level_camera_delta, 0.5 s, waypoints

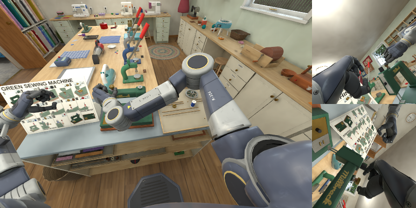R -231 350 389, 2 18 98, -100 0 2, 24, tips 15 20 125, 15 74 125, 6 43 74, -10 41 66, -21 39 59. L -450 350 322, 68 41 61, -29 91 -29, 12, tips 17 -28 106, 17 -66 108, 6 -43 74, -10 -40 66, -21 -39 59. Base. Head -11 50. Camera 622, 0 77 64, 100 0 0

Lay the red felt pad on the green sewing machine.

R533478480473511502499t500500500i500499500m500500500l500500500 L500499500500500500500t500500500i500500500m500499499r500500500l500500499 B500500500
